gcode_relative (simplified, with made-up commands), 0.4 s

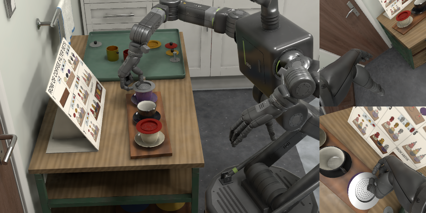R 519 -216 90, -26 18 -95, 97 0 -26, 4, tips 18 33 107, 19 59 108, 7 45 65, -10 42 58, -22 41 53. L 353 419 243, 0 0 -100, -94 34 0, 96, tips 15 12 123, 21 -106 124, 4 -106 125, -13 -107 122, -28 -104 102. Base. Camera 980 1368 1099, -28 -78 -56, -94 35 -2

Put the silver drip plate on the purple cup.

T1 G91 G1 X-0.1 Y-0.1 Z-4.5 A0.0 B0.0 C0.0 S1.0
T1 M100 (middle) 0.0 -0.2 1.6
T1 M100 (ring) -0.1 -1.1 2.3
T1 M100 (little) -0.2 -1.1 2.3
T2 G91 G1 X-0.3 Y0.0 Z0.1
